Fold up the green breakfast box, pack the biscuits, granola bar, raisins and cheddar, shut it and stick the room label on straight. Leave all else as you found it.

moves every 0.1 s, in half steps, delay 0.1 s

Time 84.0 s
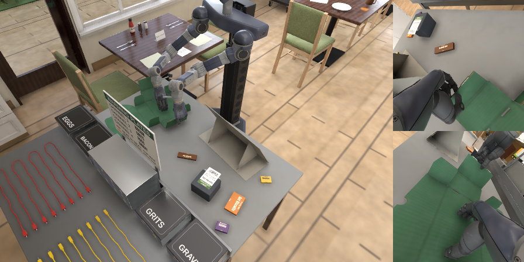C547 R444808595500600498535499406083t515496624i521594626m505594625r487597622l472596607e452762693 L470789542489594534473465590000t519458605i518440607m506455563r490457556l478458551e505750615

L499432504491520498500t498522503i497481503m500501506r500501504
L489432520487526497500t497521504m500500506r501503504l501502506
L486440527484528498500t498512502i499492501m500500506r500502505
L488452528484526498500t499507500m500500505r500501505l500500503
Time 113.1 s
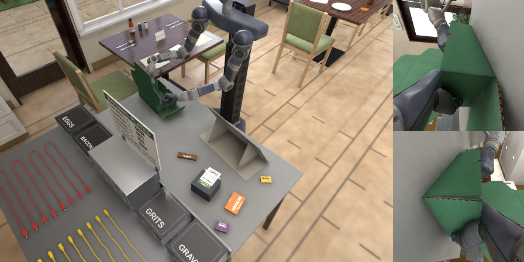C547 R407802626442567454554489416018t515531624i522564624m504563625r488563622l472564610e479781718 L444801583434564461567527431000t510460623i517450625m507455563r490457555l478458551e555786627

R502494504482496491500r500496498
R501496506482496491500r500495498
R499496504482498491500i499489496r500494498
R500496503487498494500t503532485i499490496r501494498
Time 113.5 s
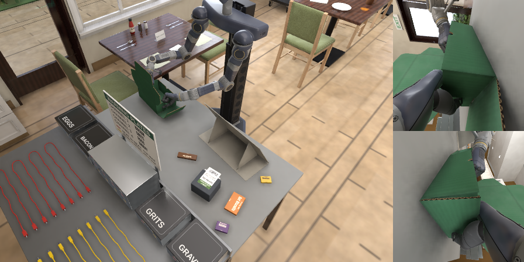C547 R407802627446566448553478418017t514530624i522562624m504563625r487563622l472564610e479781719 L444800583434564461567527431000t510460623i517450625m507455562r490457555l478458551e555787627

R500496503491496498500t502526490i499495498m500495498r501495498 L501508498500500497500
Rt503529488i499494498m500494498r501494498l500498499
Rt503533485i499492497m500493497
Rt504534485i500491497
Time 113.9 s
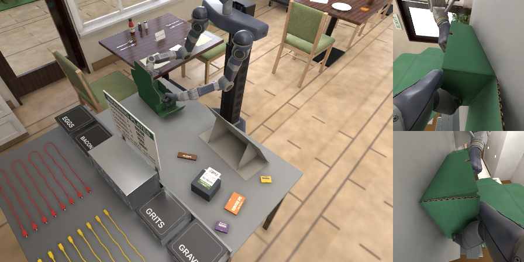C547 R407802627448566446552475418017t513530624i521562624m504563625r488564622l472564609e479781718 L444801583434564461567527431000t510459623i517450625m507455562r490457555l478458551e554786627

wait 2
R504498498504496508500t502522492i499495498m500496498r500496499l500499500 L500506500
R507498495514496514500t500504499i499499500m500499500r500499500l500499500
R511500496524494511500t499499500i500501500m500501500r500502500l500502500 L501504498
R515502497530494504500t499499500r500502500l500502500 L503500500
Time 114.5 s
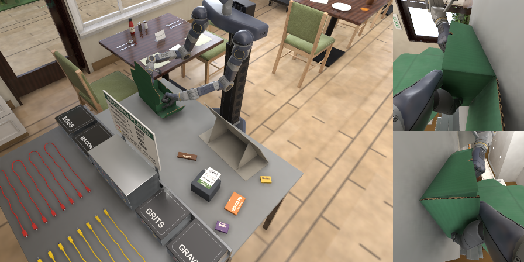C547 R407802627445567450554482418018t515530624i521563624m504563625r488563622l473563609e478780719 L444801583434564461567527431000t510460623i517450625m507455562r490457555l478458551e554786627

R518502499532494485500t499499500i500501500m500502500r500503500l500503500
R519504505531498468500
R519508508531500458500t500496499i500506500m500506500r500507500l500508500
R518510509532500456500t502496499i500508500
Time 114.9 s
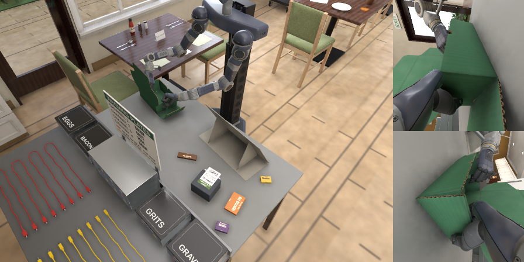C547 R411804628457585468556496417026t513525625i521566625m504565625r488566622l473567609e465772718 L444801583435565461567526431000t510460623i517450625m507455563r490457555l478458551e554786627

R515508510532500459500i500509500r500504499e437452476
R514508508529500464500t502500500i500506500e447456473
R509506507520500475500i500503501m500501501
R506504505511500486500t500504501i500498501r500496500l500496500
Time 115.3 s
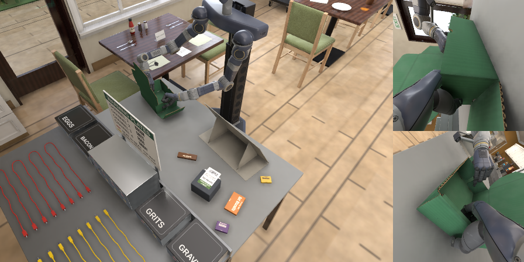C547 R415806630484598488555499417037t515521624i521576625m504571625r488572621l473573609e454764713 L444801583435565461567526431000t510460623i517450625m507455562r490457555l478458551e554786627

R502502504505500494500i500489500l500495500
R498500506t500504500i500495500m500499499r500495500l500495500
R497500508t500501500i500499500m500498499r499500500l500498500
R497498508t501514497i500495499m500495499r500499500
